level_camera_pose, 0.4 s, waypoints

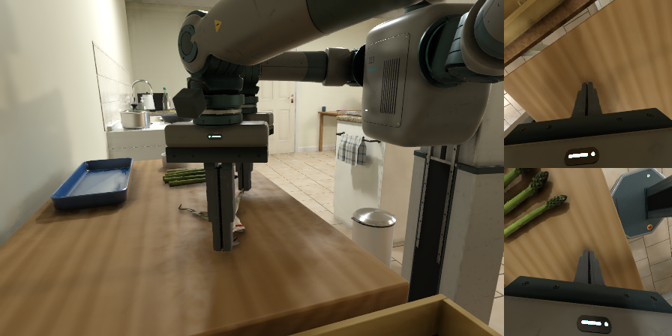R -21 208 670, 0 100 0, 95 0 -31, 2. L -45 202 389, 0 100 0, -100 0 7, 2. Base. Camera 235, 0 24 97, 100 2 0
R495552418500600500595500469002 L489551347500600500400500507002 B500500500

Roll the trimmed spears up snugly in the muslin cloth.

R495552418500600500595500469003 L489551349500600500400500507003
